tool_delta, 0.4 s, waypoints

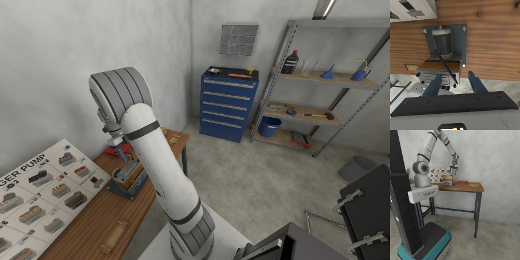R -335 529 428, 18 95 -23, 31 17 94, 64. Base. Head -51 40. Camera 1496, 0 65 76, 100 0 0

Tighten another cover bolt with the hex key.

R500500499507497506442 B500500500
